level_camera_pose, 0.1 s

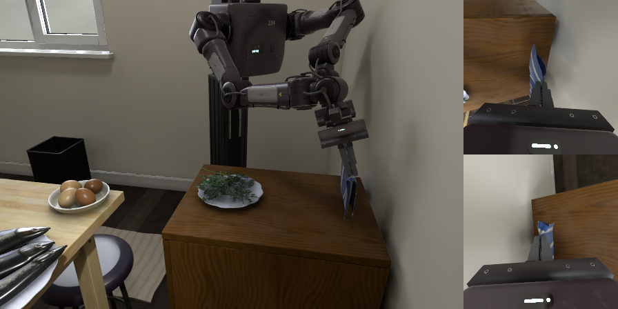R 299 364 714, 25 88 -40, -93 33 17, 2. L 332 361 886, 21 81 -55, 92 -36 -18, 2. Camera 1192, 0 41 91, 100 0 0
R575591428525588460407533517002 L583590472521581445592464482002

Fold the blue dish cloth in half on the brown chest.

R576590429526587459408535516000 L584589472522580445591463482000
